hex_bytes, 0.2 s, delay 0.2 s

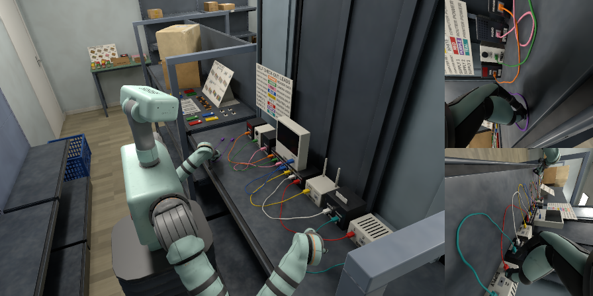R 277 763 582, 68 72 11, -16 0 99, 14, tips 12 20 105, 13 58 105, 5 36 62. L -112 869 1256, -35 82 46, -79 1 -62, 0, tips 10 -39 104, 16 -43 106, 5 -38 53. Base. Camera 882, -4 53 85, 100 7 0

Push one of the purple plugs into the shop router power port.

800800800800800800D168008008008008008008008008008488277CC7EF7F67E9FFF800800800800800800800800800800800800
